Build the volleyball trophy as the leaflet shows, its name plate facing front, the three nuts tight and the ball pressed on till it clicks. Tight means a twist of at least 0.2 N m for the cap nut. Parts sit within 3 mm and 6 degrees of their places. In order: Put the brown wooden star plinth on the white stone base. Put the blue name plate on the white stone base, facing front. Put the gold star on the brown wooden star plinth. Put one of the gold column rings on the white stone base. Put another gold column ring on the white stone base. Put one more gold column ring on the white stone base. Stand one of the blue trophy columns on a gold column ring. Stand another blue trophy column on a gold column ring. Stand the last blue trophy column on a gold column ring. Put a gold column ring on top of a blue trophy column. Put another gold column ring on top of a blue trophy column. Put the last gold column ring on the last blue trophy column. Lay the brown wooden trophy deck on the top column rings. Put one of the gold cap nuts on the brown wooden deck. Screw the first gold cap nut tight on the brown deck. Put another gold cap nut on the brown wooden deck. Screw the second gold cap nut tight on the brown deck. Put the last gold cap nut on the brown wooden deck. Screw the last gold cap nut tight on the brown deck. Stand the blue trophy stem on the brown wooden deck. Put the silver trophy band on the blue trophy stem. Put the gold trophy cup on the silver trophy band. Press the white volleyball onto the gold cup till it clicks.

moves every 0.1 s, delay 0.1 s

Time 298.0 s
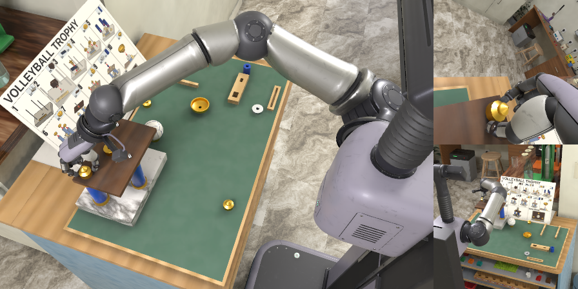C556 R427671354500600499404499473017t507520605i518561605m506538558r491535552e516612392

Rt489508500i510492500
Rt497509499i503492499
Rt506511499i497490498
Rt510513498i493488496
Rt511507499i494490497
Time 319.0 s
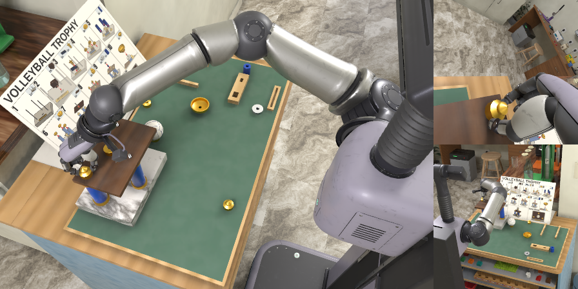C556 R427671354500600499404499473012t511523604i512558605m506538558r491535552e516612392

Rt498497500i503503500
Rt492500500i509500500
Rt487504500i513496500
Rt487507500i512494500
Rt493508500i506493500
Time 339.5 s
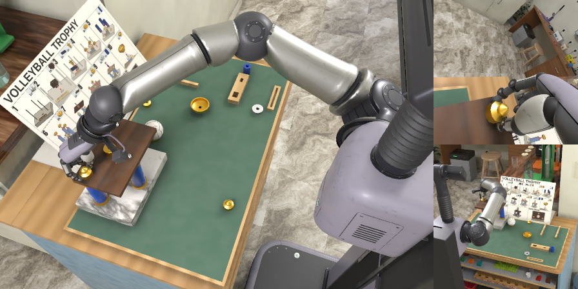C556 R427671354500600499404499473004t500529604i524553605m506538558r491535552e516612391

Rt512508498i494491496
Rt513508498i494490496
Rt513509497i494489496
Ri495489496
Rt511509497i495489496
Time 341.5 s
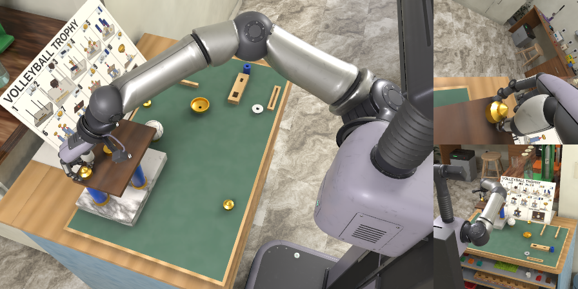C556 R427671354500600499404499473003t501529604i524553605m506538558r491535552e516612392

Rt512508498
Rt513509497i494490496
Rt513510497i494490496
Rt513511496i495489496
hold
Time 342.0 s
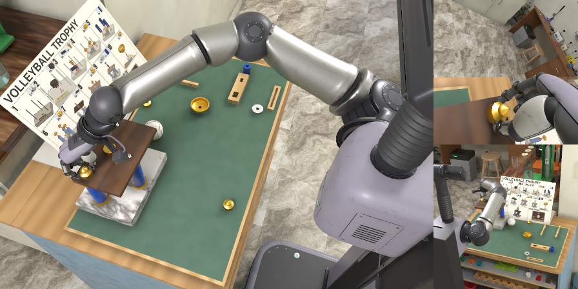C556 R427671354500600499404499472009t505525604i516556605m506538558r491535552e516612392

Rt507498500i496502500
Rt504493501i498507501
Rt501492501
Rt497495500i504504500
Rt491500500i510499500
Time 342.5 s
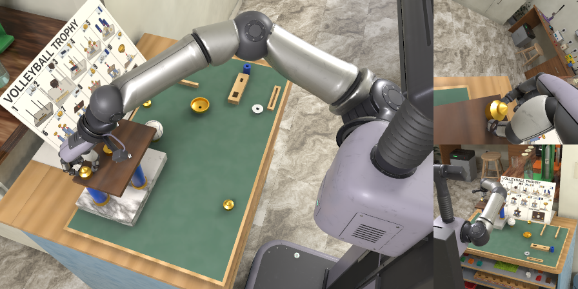C556 R427671354500600499404499473017t511520604i513560605m506538558r491535552e516612392

Rt487505500i513495500
Rt488507500i512493500
Rt495509500i505492499
Rt504511500i498490498
Rt510513499i493488497
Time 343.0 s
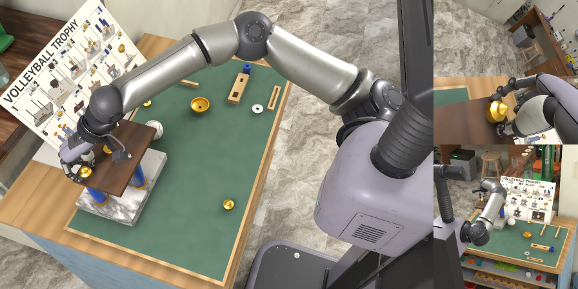C556 R427671354500600499404500473006t497527604i527553605m506538558r491535552e516612392

Rt511508499
Ri494490497
Rt510506499
Rt511507498i494490496
Rt512507498i493491496
Ri492491496
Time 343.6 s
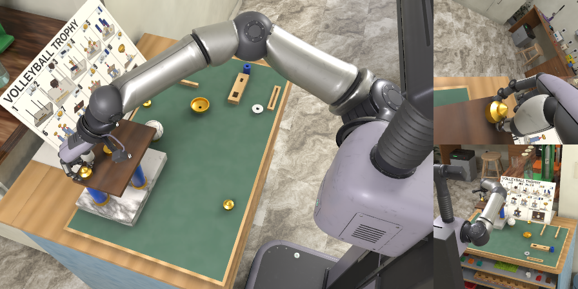C556 R427671354500600499404499473003t501530604i523553605m506538558r491535552e516612392

Rt513508497
Ri495489496
Rt514509497
Rt508494501i496502500
Rt505491501i498505500
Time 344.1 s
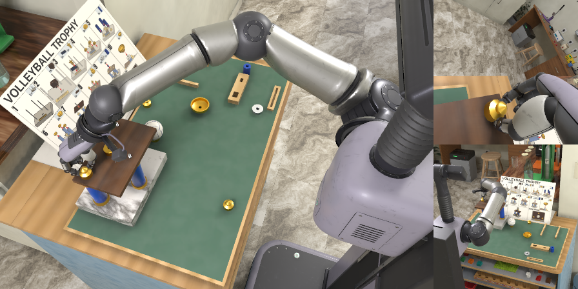C556 R427671355500600499404499473003t508530603i514554605m506538558r491535552e516612392

Rt505490501i499507500
Rt500494501i502505500
Rt493499500i507501500
Rt487503500i512497500
Rt487507500i513493500
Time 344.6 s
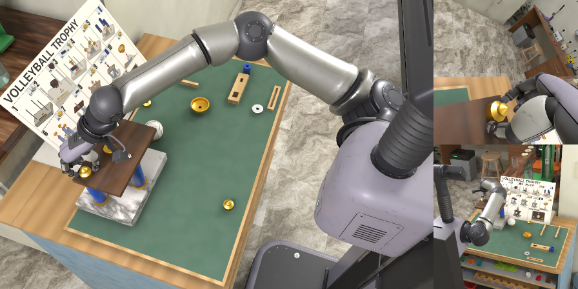C556 R427671354500600499404500473017t509519604i515561605m506538558r491535552e516612392

Rt492508500i508492500
Rt501510500i501491499
Rt508512499i495488497
Rt510512498i492487496
Rt510507499i493490497
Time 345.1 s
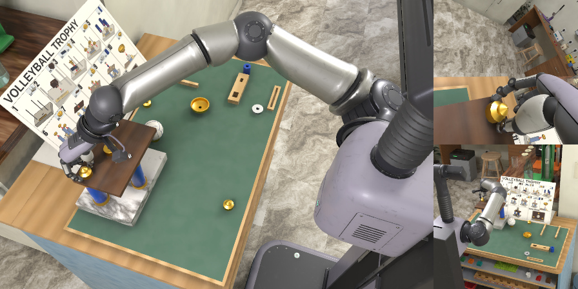C556 R427671354500600499404499473003t500530604i527552605m506538558r491535552e516612391

Rt510506499
Rt511506499i495490497
Rt511507498i494490496
Rt512507498i494490496
Rt512508497i493490496
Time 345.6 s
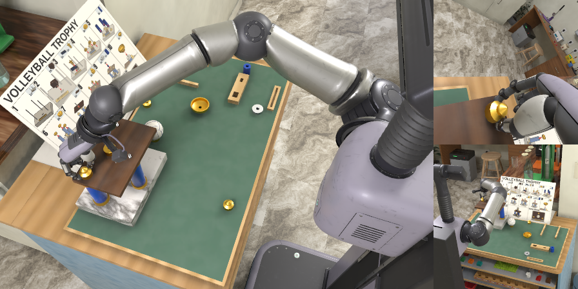C556 R427671354500600499404499473004t502529603i521554605m506538558r491535552e516612392

hold
Rt513508497i495489496
hold
Rt506492501i498504500
Rt504489502i499508501
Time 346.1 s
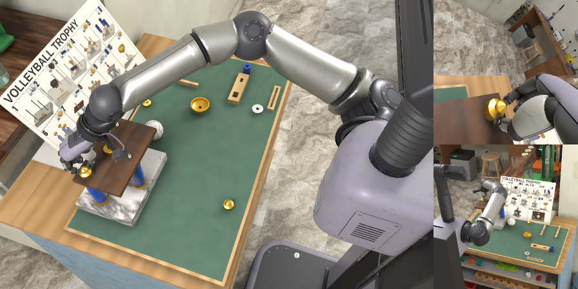C556 R427671355500600499404499473002t508531602i513553604m506538558r491535552e516612392

Rt503489502i500508501
Rt496495501i505504500
Rt490501500i511498500
Rt486506500i513494500
Rt490508500i510492500
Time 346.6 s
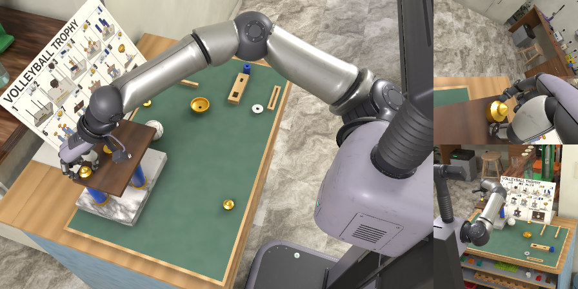C556 R427671354500600499404500473016t504520604i520560605m506538558r491535552e516612391

Rt497509500i503492499
Rt506511499i497490498
Rt510513498i493487496
Rt511507499i494489497
Ri494490497
